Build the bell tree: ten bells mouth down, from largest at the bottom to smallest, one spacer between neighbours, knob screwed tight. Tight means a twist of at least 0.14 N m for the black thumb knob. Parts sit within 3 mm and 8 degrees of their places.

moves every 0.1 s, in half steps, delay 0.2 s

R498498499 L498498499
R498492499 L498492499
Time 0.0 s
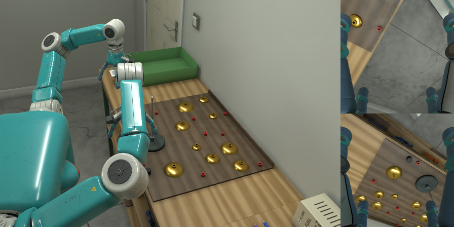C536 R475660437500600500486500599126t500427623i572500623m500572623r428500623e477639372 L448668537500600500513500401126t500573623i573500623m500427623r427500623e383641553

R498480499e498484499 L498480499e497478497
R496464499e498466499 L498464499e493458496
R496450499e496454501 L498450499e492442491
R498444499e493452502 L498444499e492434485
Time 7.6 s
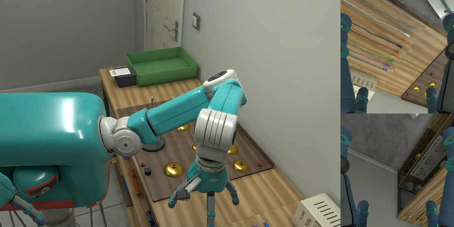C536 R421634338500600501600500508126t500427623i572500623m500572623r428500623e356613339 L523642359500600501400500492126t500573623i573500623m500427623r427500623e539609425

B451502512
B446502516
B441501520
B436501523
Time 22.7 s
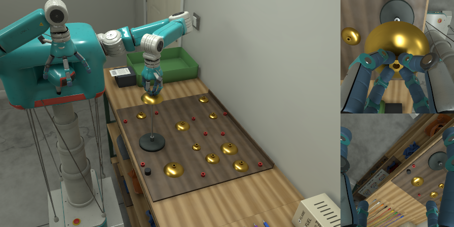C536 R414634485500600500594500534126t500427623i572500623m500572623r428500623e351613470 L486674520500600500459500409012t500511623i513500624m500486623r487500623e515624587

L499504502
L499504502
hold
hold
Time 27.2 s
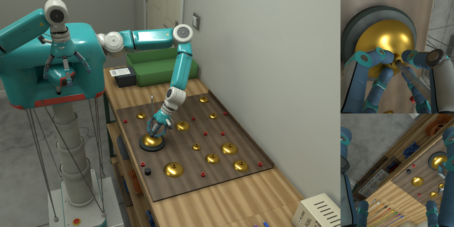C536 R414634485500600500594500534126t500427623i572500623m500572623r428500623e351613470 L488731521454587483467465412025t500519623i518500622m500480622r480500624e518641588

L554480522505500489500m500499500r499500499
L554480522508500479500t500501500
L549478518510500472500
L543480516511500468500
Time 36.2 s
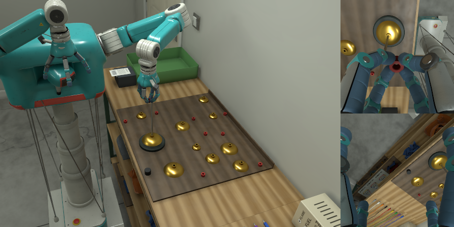C536 R414634485500600500594500534126t500427623i572500623m500572623r428500623e351613471 L484672508500600500459500409012t500511623i513500622m500486623r487500622e511612575

L506518537
L501518519
L500510506
L499502502
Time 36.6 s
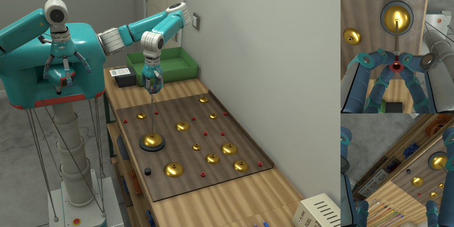C536 R414634485500600500594500534126t500427623i572500623m500572623r428500623e351613471 L487671520500600500459500409011t500511623i513500623m500486623r487500623e512615588

hold
hold
L498498501
L496504501
L496506501
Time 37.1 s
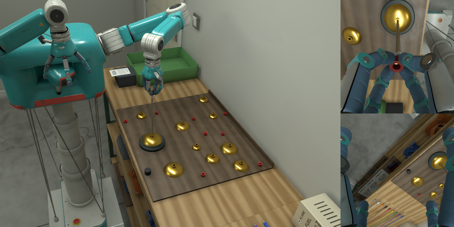C536 R414634485500600500594500534126t500427623i572500623m500572623r428500623e351613471 L487673520500600500459500409011t500511623i513500623m500486623r487500623e512616588

L498506501
L499508502
L500508500
L500504500
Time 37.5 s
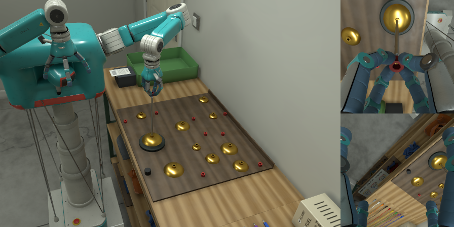C536 R414634485500600500594500534126t500427623i572500623m500572623r428500623e351613471 L486675520500600500459500409011t500511623i513500623m500486623r487500623e512616588

L499500502t500489494i490500495m500516491r510500495
hold
hold
hold
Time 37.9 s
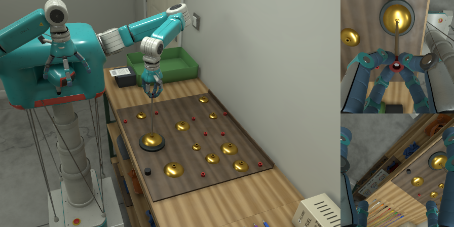C536 R414634485500600500594500534126t500427623i572500623m500572623r428500623e351613471 L486677520500600500459500409011t500511623i513500623m500486623r487500623e513616588

L500506500494500515500
L502516501490500528500
L503524503489500532500
L503528503487500532500
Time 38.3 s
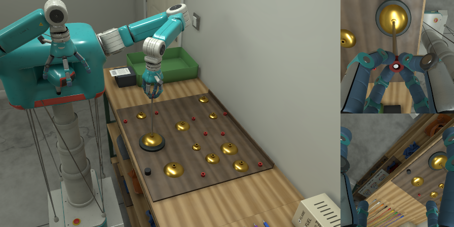C536 R414634485500600500594500534126t500427623i572500623m500572623r428500623e351613471 L486678520493600497459495409011t500511623i513500623m500486623r487500623e513617589

L501530502486500534500
L501534502488500534500
L503542503489502532500
L504552501487500530500
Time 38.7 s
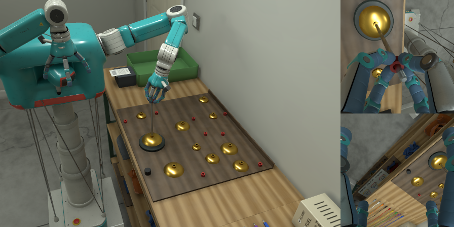C536 R414634485500600500594500534126t500427623i572500623m500572623r428500623e351613471 L486684520469594488462476410011t500511623i512500622m500487623r487500623e512621597

L502564501493500519500i492500496
L500574500498500508500
L498580499i493500498m499515493r512500494
L498582499
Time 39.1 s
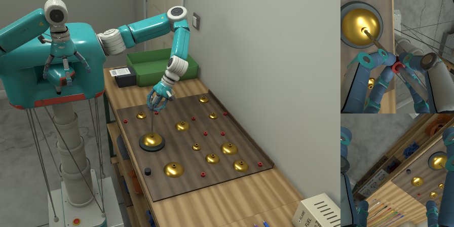C536 R414634486500600500594500534126t500427623i572500623m500572623r428500623e351613470 L487696520453587482467464413011t500512623i512500621m500487622r486500623e513623598

L498580499e511508455
L498580499
L498578499t500487493m499515493
L498576501i493501497m499515493
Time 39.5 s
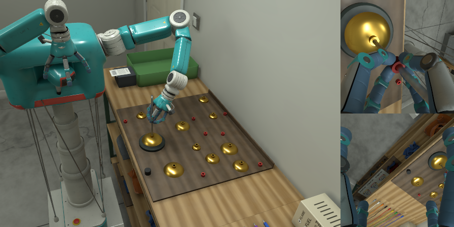C536 R414634485500600500594500534126t500427623i572500623m500572623r428500623e351613471 L487713520453586483467464412012t500512623i512500622m500487622r486500624e515625591

L496560501i493501497m499515493
L496544499i493501497m498515493r512501493
L496528501i493501497m498515493r512501493
L498516501i493501497m498515493r512501493
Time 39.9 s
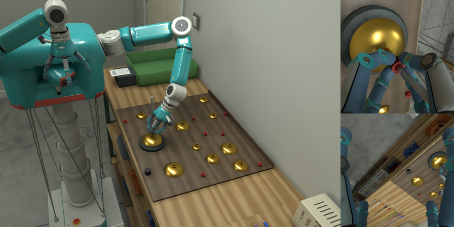C536 R414634485500600500594500534126t500427623i572500623m500572623r428500623e351613471 L487727520453586482467464412012t500512624i512500622m500487622r486500624e517629582

Li493501497m498514493r512501494
Li493501497m498514493r512501494
Li493501497m498513494r512501494
Li493501497m498513494r512501494
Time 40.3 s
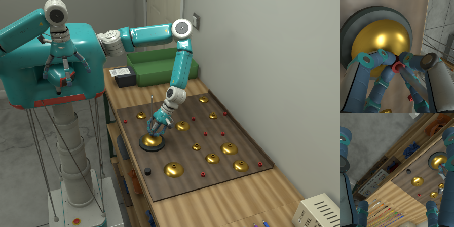C536 R414634485500600500594500534126t500427623i572500623m500572623r428500623e351613471 L487730520453586482467464412011t500512624i512500622m500488622r486500623e517631580

Lt500490495i495501498m498510496r509501496
Lt500496499i498500500m499504499r503500499
L498500501t500501500i501500500m500499500r499500500
Lt500502500i502500500m500498500r498500500
Lt500503499i503500499m500496500r497500499
Lt500503499i504500500m500495501r496500500
